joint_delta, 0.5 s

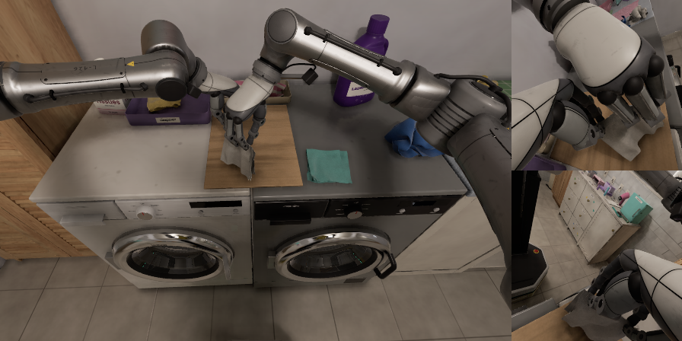R joints 74 33 -54 93 111 -84 -54, 577 20 150, 0 0 -100, -60 80 0, 0, tips 18 46 133, 25 62 135, 6 62 135, -11 57 131. L joints 76 55 -71 113 75 -53 24, 647 71 150, -1 1 -100, -59 81 1, 0, tips 18 -47 132, 24 -62 134, 7 -63 134, -11 -59 131. Torso joints 707. Base. Head 0 49. Camera 135 1 552, 65 0 -76, 0 -100 0

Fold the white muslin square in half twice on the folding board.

R503461513454554408371500t501514494i498489496m500495498r500500500 L485528494595387412743500t500488495i499509497m500504498r500500500 T501 B500500500
